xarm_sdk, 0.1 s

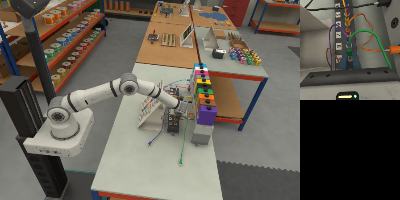R 735 296 93, 1 57 -82, 100 -2 0, 13. Base. Camera 568 -785 1066, -2 78 -62, 99 8 7
arm.set_servo_cartesian([735.3, 295.9, 93.2, -179.8, -35.1, 88.5])
arm.set_gripper_position(100)
base.move(0.0, 0.0, 0.0)

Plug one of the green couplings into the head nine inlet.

arm.set_servo_cartesian([735.4, 297.0, 89.8, -179.8, -35.1, 88.6])
arm.set_gripper_position(1)
base.move(0.2, 0.0, 0.0)
